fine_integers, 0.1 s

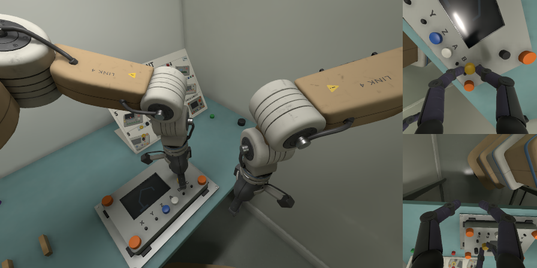R 296 -90 107, 0 0 -100, -77 64 0, 34, tips 0 -26 146, 0 25 147. L 366 86 88, 0 1 -100, 94 33 0, 18, tips 0 18 146, 0 -17 147. Base. Camera 101 5 563, 69 5 -72, 7 -100 0
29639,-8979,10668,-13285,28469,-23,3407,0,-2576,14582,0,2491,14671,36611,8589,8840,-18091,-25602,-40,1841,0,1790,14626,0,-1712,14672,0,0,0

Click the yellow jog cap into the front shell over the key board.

29638,-9059,10691,-13279,28456,-26,3407,0,-2606,14557,0,2479,14676,36325,5555,8418,-18135,-25644,27,397,0,1492,14528,0,-1297,14532,0,-6,-5
